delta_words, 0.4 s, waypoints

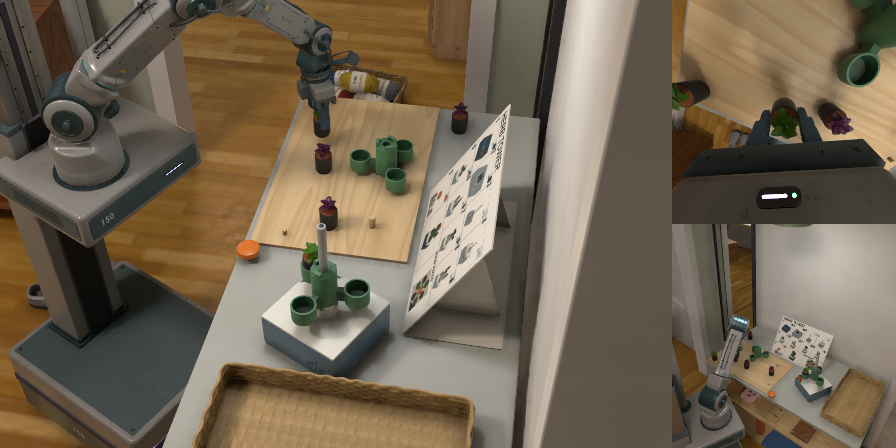R -73 1311 1730, 5 100 2, 34 0 -94, 38. Camera 1399, -2 69 72, 100 3 0

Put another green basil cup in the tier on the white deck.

R right 6 up 44 near 25 cw 4 close 8
